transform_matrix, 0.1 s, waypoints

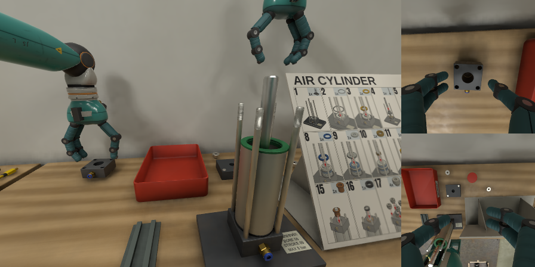R 565 -248 299, 1 1 -100, 2 -100 -1, 60, tips 0 -39 137, 12 38 139, -12 38 139. L 625 210 62, 1 0 -100, -11 -99 0, 71, tips 0 45 145, 12 -43 147, -12 -44 146. Base. Head -9 17. Camera 201 -14 241, 94 -14 -30, -15 -99 0
right matrix: 1.000 0.016 0.010 0.565 0.016 -1.000 0.007 -0.248 0.010 -0.007 -1.000 0.299; gripper: 0.060; thumb: 0.000 -0.039 0.137; index: 0.012 0.038 0.139; middle: -0.012 0.038 0.139
left matrix: 0.994 -0.110 0.007 0.625 -0.110 -0.994 -0.002 0.210 0.007 0.001 -1.000 0.062; gripper: 0.071; thumb: 0.000 0.045 0.145; index: 0.012 -0.043 0.147; middle: -0.012 -0.044 0.146
base: 0.000 0.000 0.000
head: -0.151 0.300

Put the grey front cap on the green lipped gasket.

right matrix: 1.000 0.016 0.011 0.565 0.016 -1.000 0.008 -0.247 0.011 -0.007 -1.000 0.298; thumb: 0.000 -0.038 0.137; index: 0.012 0.039 0.139; middle: -0.012 0.037 0.138
left matrix: 0.994 -0.110 0.007 0.624 -0.110 -0.994 -0.002 0.210 0.007 0.001 -1.000 0.058; gripper: 0.072; middle: -0.012 -0.043 0.146
head: -0.168 0.301
